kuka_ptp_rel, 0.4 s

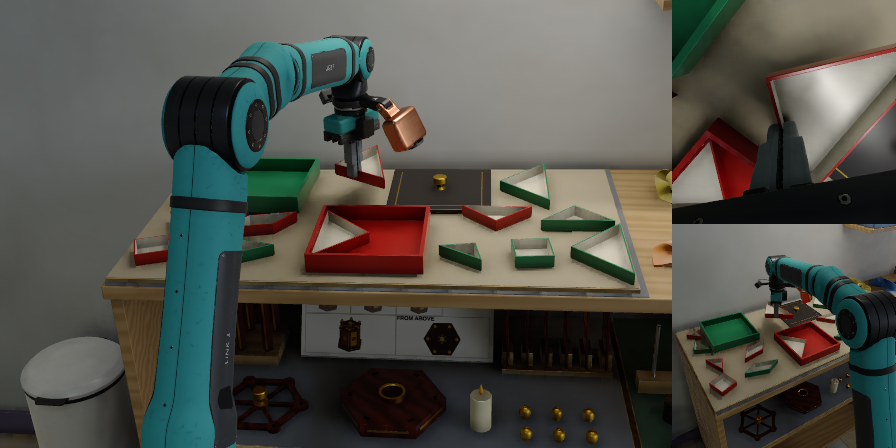R joints -7 20 82 0 78 114, 850 97 891, 0 0 -100, 95 -30 0, 2. Camera -607 -612 1556, 80 42 -43, 43 -90 -6

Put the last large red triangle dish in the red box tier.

PTP_REL {A1 1.46, A2 -2.15, A3 3.06, A4 -0.03, A5 -1.21, A6 -16.08}
GRIP(0.0)
